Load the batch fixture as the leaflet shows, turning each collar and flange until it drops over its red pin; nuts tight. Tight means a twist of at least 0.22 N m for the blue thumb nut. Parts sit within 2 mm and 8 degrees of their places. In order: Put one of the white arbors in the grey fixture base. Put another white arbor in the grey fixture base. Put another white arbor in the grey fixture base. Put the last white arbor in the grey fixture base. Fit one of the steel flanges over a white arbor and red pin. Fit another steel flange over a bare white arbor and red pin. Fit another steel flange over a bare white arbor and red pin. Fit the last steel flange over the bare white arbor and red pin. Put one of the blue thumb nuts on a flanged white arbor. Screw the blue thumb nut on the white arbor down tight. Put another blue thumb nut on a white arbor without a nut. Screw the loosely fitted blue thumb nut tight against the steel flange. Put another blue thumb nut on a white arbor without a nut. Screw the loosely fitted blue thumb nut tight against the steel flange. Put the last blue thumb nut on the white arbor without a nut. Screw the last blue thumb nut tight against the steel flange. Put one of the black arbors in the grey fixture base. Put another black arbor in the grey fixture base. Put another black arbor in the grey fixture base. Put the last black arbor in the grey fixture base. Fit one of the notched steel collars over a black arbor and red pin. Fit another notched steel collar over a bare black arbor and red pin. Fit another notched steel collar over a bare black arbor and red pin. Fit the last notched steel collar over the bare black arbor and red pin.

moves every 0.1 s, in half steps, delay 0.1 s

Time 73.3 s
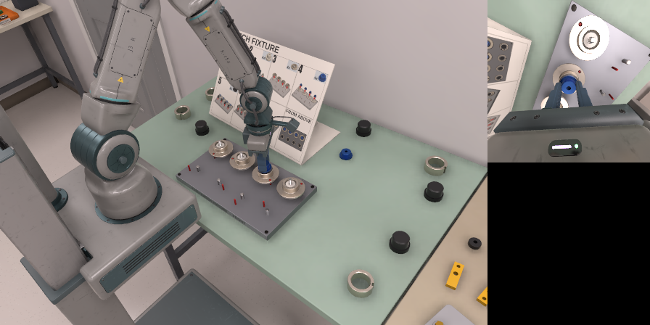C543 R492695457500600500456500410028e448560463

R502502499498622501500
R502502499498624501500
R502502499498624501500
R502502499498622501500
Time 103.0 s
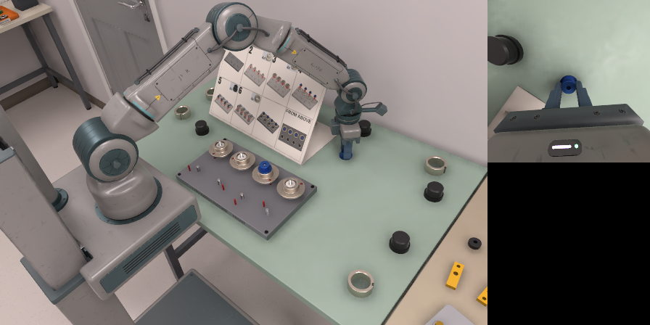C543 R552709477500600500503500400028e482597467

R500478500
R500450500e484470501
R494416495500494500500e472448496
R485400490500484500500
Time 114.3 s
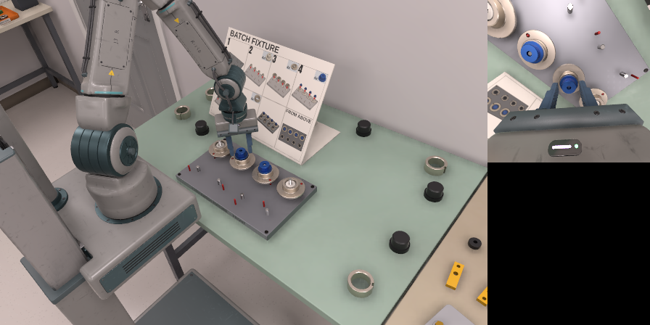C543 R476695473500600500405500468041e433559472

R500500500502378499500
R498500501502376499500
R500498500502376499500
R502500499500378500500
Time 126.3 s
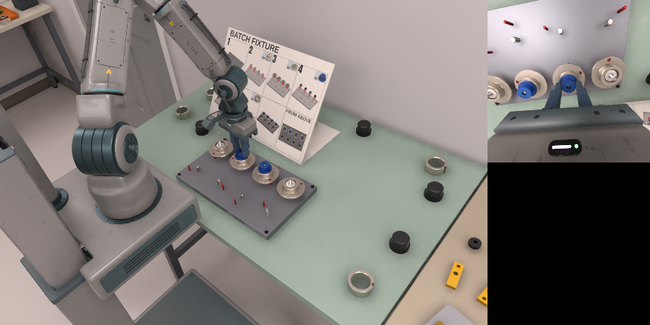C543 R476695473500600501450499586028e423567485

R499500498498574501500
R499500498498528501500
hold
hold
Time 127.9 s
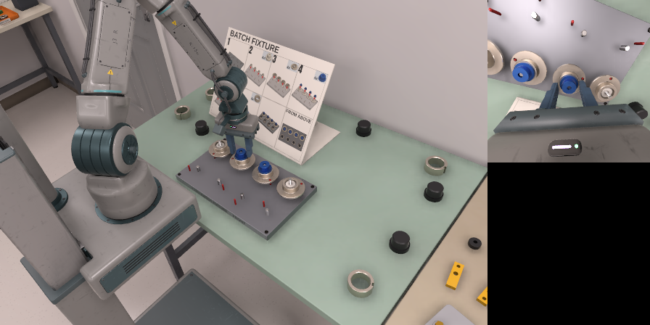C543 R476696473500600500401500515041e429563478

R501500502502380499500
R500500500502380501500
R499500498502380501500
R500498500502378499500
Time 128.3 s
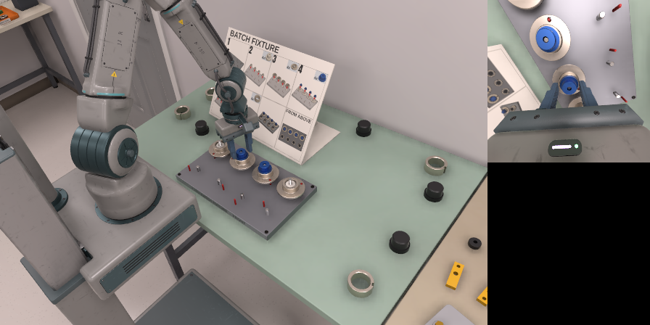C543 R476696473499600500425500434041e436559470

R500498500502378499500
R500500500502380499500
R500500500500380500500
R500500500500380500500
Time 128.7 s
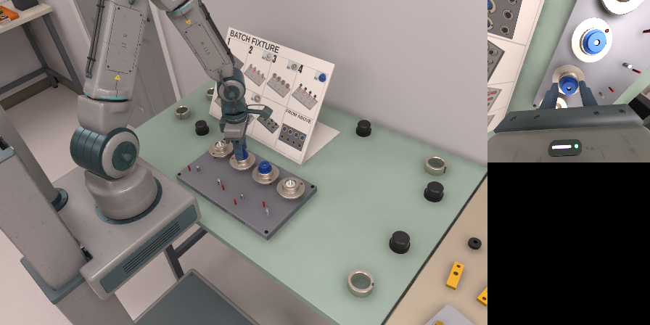C543 R476696473500600500515500401041e441557463

R500500500502380499500
R500500500502380499500e522496475
R499500498500380500500
R498500501500380500500
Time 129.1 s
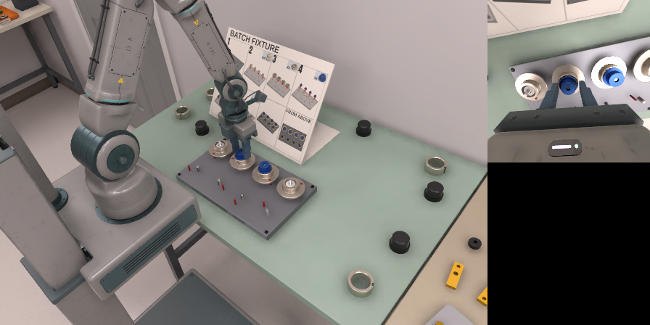C543 R476696473500600500586500449041e446556457

R500500500502380501500
R502500499502380501500
R502500499502380499500
R500500500502380499500
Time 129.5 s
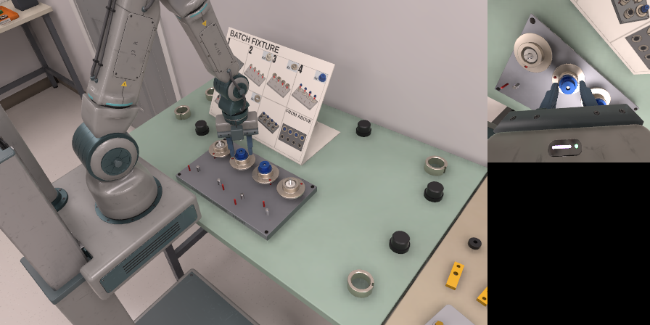C543 R476696473500600501594500534041e451556451

R500500500502380499500
R500500500502380499500
R500500500500380500500
R499500498500382500500e518504476
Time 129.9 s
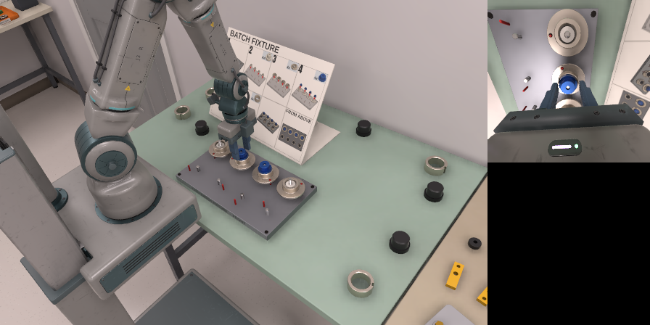C543 R476696473499600500544500590041e456557445

R500500500502382499500
R500500500502380499500
R500500500502380499500
R500500500502380499500
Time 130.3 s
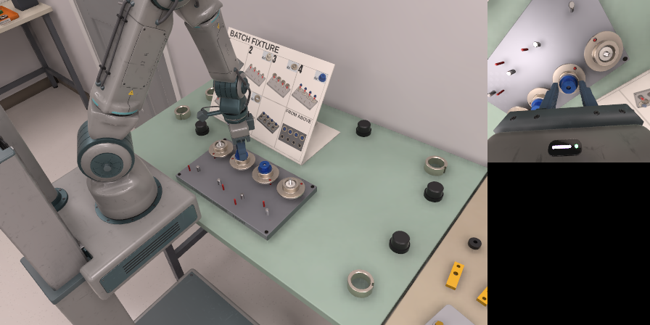C543 R476696473500600500459500591041e460558438

R500500500502388499500
R500500500500428500500
R500500500
hold
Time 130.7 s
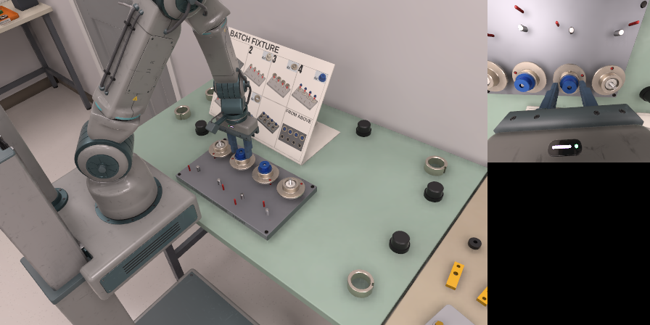C543 R476696473500600500418500557041e464560434

hold
R500500500500500500460
R500500500
hold
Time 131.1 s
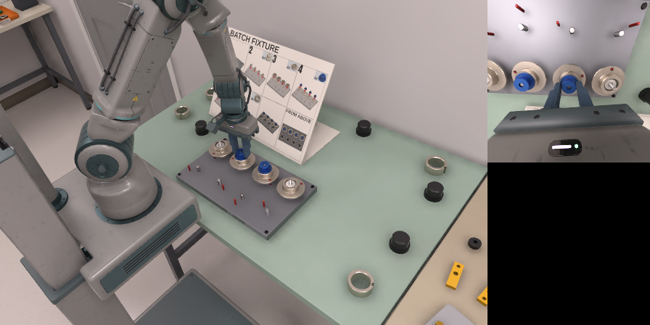C543 R476696473500600500418500557028e464560434

hold
R501500498500528500500
R501500498500574500500
R501500498498608501500
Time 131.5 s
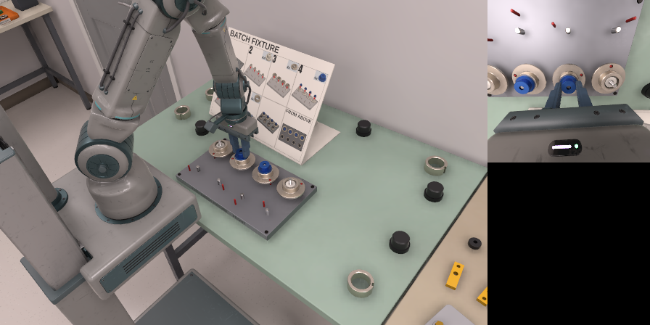C543 R476696473500600500434500575028e462559436

R499500498498620501500
R500500500498624501500
R500500500498622501500e471492536
R500500500498622501500
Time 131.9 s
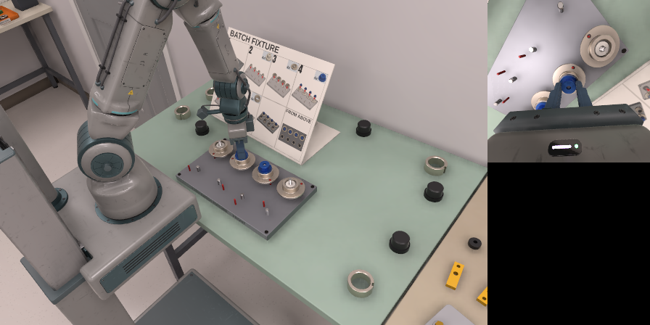C543 R476696473500600501516499599028e457557442

R500500500498622501500
R500500500498620501500
R501500502498620501500
R501500502497620503500
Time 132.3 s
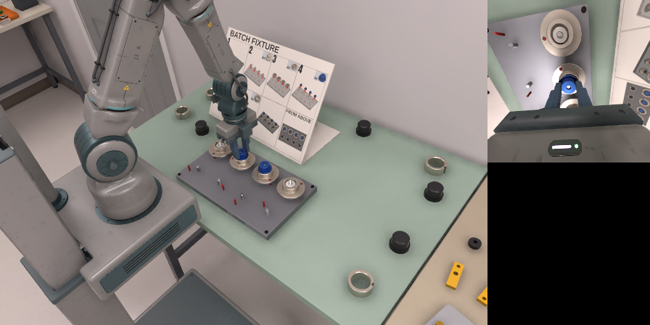C543 R476696473500600501587499550028e452556449

R501500502497622503500
R501500502499622502500
R502500501498620501500
R503500503498620501500
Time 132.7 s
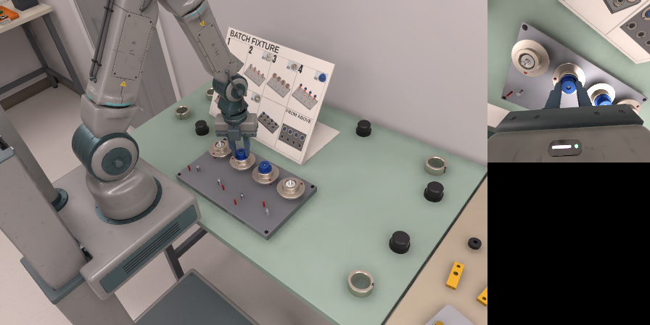C543 R476696473500600500594500465028e447556454

R503500503498622501500
R503500503500622500500e475504535
R502500501500620500500
R504500501498620501500
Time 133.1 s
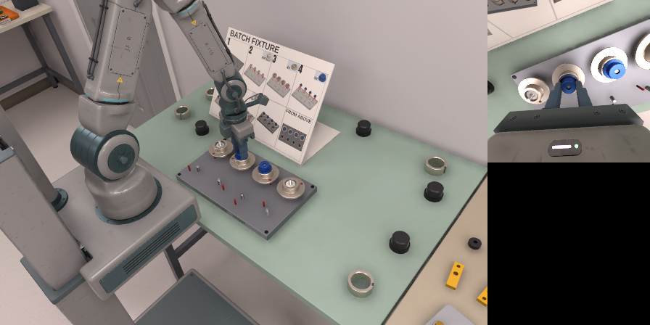C543 R476696473500600500532501405028e442557461

R504500501498622501500
R504500501498622499500
R504500501498622499500
R504500499498622499500
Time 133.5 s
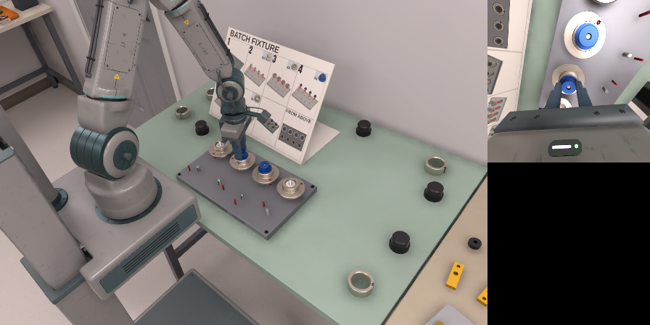C543 R476696473500600501447501416028e438558468

R504500499496620501500
R504500499496620501500
R504502499496622501500
R503504497496622501500
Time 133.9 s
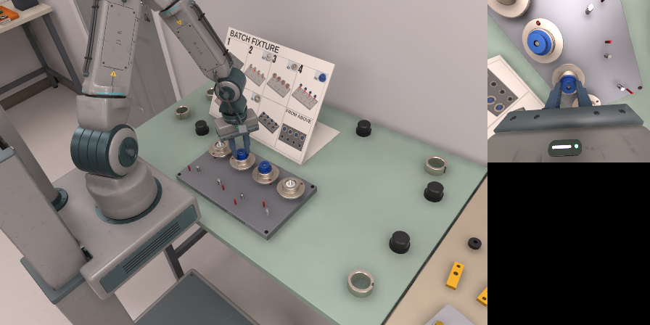C543 R476696473500600501401500488028e432561475

R503506497496622501500
R501508498498622501500e470532548
R502508499498622501500
R502510499498612501500
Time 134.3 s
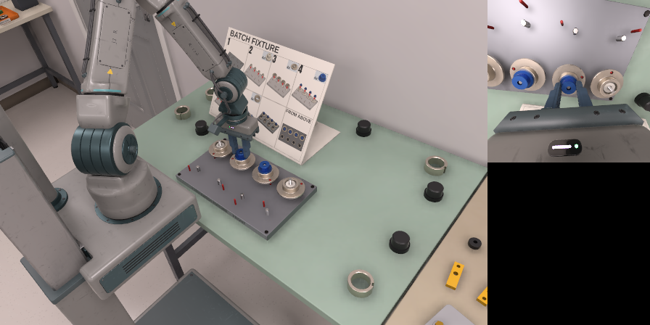C543 R476696473500600501427500568029e425567484

R501510498498592501500
R499510498499568502500
R499508498499546502500
R499508498498530501500
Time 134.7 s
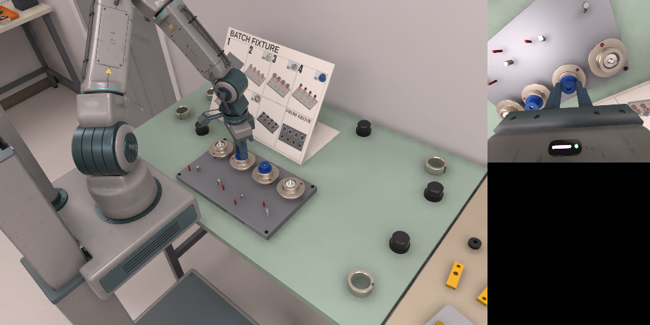C543 R476697473500600500470499595028e422570489

R499506498500522500500
R499506498500514500500
hold
R498506499
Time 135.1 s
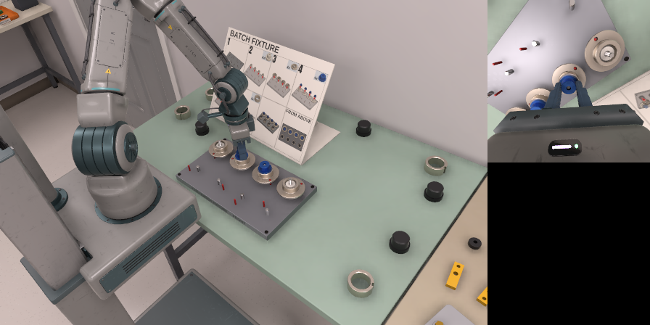C543 R477697473501600500480500598028e422571490

hold
hold
R498506499501502502513
hold
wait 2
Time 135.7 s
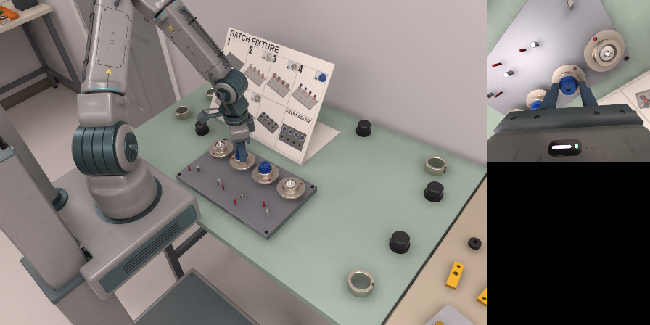C543 R476698473500600501481499598041e422571490

R498486501
R500460500498498501500
R492442515498490501500e451472477
R478444540501476502500e439474478
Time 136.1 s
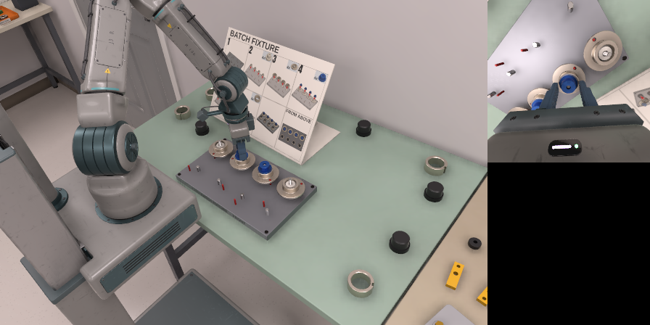C543 R476692473500600500480500598041e417568487

R463460571499458504500e437484485
R450482598497442505500
R442496615497434505500
R437500621497432505500
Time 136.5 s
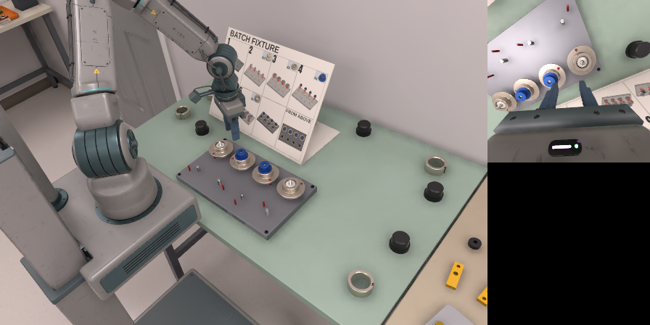C543 R468685490497600499449500586041e405566486

R437500621497430505500
R439500620497430505500
R439500620495430504500
R439500620495432504500
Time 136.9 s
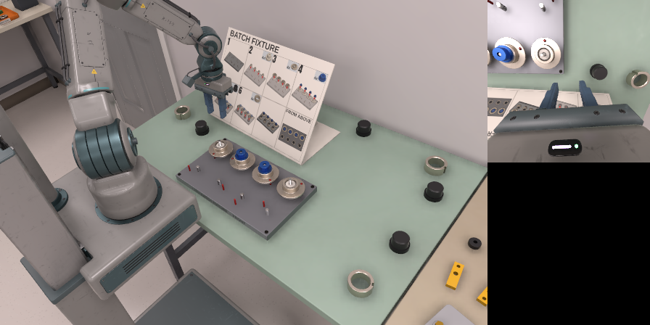C543 R454685519496600493410500544041e397571490

R441500619497430503500
R448500620496428501500
R460500618496424501500e488550539
R476502616494422500500
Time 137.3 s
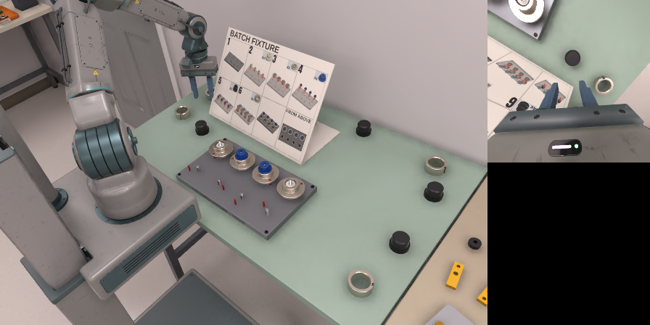C543 R443685545501599488400500493041e393580496

R496504607496420499503
R514504598496420499500
R530504589497418497500
R545504583496418495500
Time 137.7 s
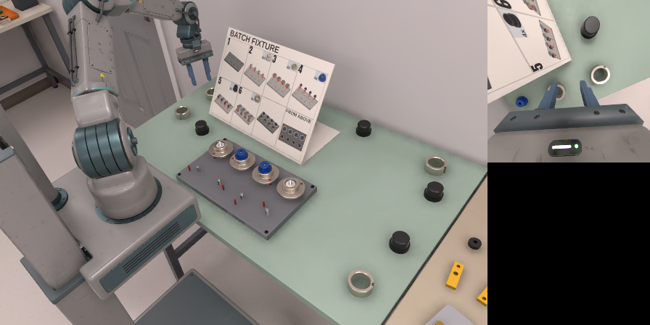C543 R445686566511598486422500438044e398592505

R558504577498420494500
R571506571499420496500
R578506567501418496500
R582506566500418494500
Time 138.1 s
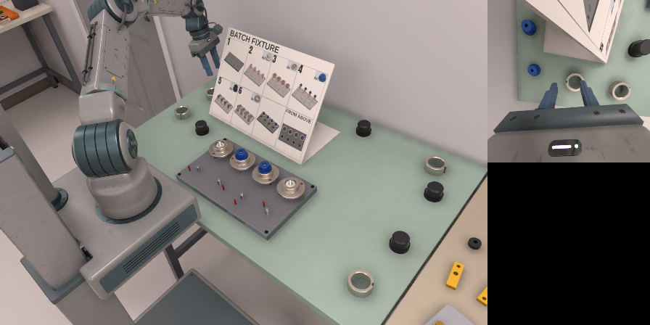C543 R459687581521598493470500405044e410601510

R579512564502422493500
R576526561502426493500
R560540547503442495500
R535552527503466497500
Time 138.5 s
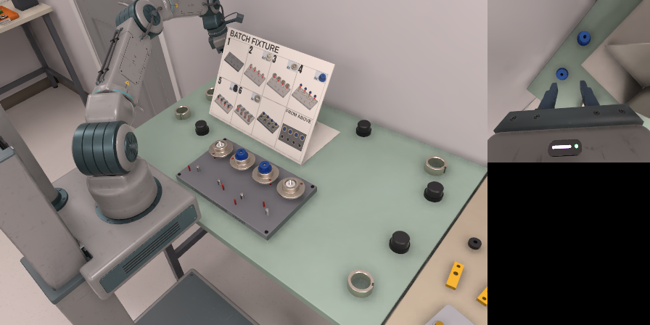C543 R474692593526596505521500402044e424612512

R514546511502486499500
R503524503502496499500
R500506500
hold
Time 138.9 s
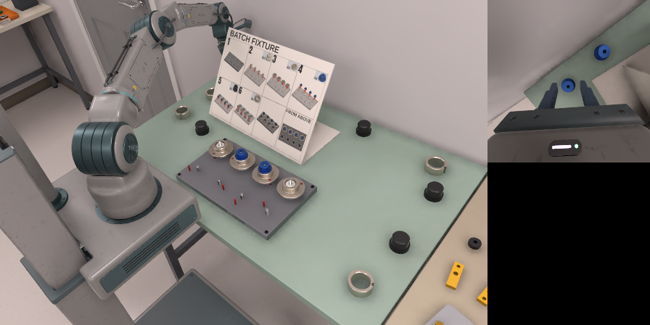C543 R476698594526596508528500404044e426616513

hold
R490518501
R481536499
R485550498
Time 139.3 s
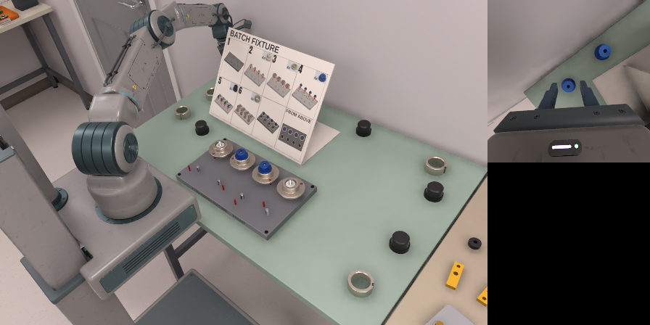C543 R474700594526596508527501404044e424618513

R496548501
R502534499
R500516500500500500460
R500504500500500500460
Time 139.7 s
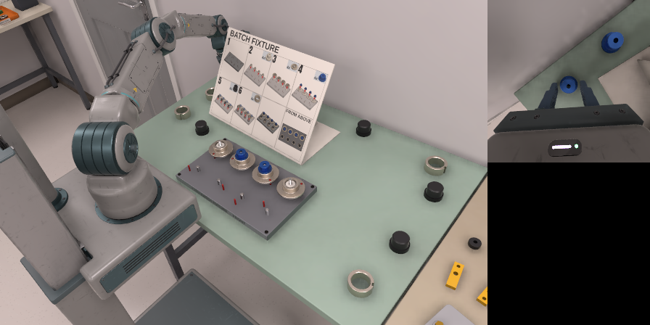C543 R473708595526596508527501404044e424622514

R500502500500500500465
hold
R500498500
R502476499
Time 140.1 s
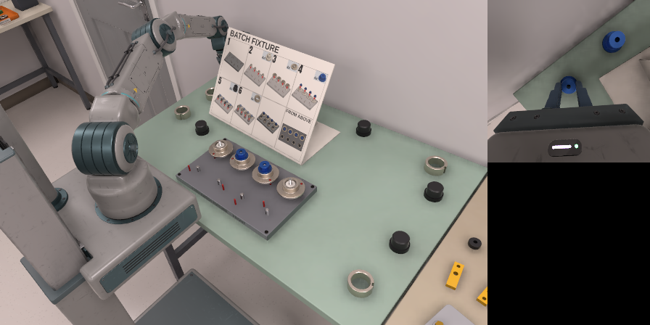C543 R473709595526596508527500404028e424622514

R499446498500498500500
R492412494500492500500
R480396489500482500500
R456416478500458500500e462390470
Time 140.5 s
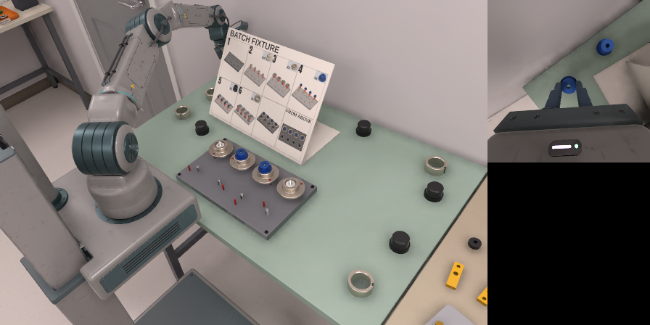C543 R472693594526596510533501406028e422609511

R431450464500436500500
R418478455500424500500
R419490451500420500500
R427498442500420500500
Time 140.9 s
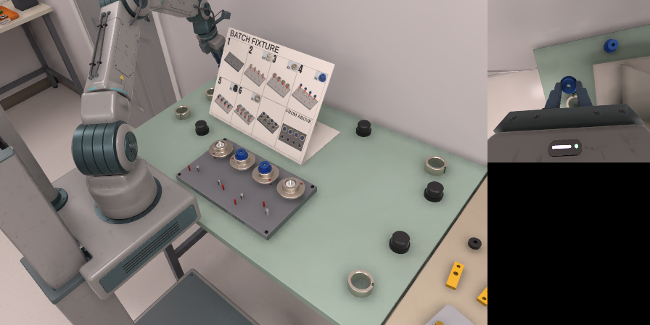C543 R454686584516596523580500440028e416586502

R433498436500420500500
R443498427500418500500
R453496418501418502500
R468496405499420502500
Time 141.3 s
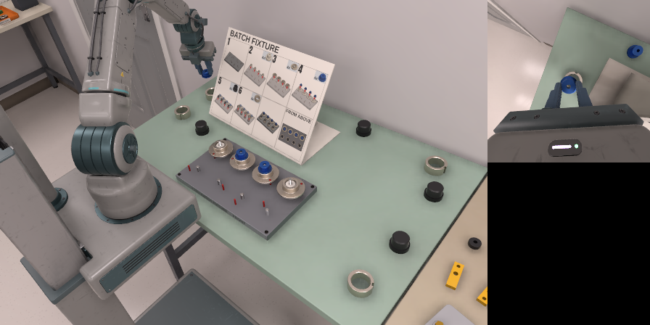C543 R442686568501596529600500495028e424572490

R481496393498420501500
R500498381500424500500
R519496373501430502500
R534496369499436502500
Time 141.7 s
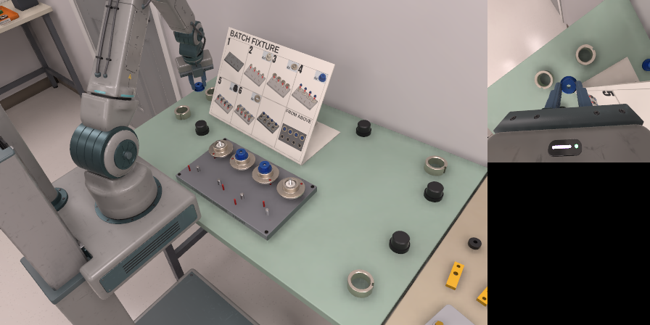C543 R443685543487596525588499547028e441563473

R541498371499440502500
R544498372498442501500
R545498370498442501500
R545498370501442502500
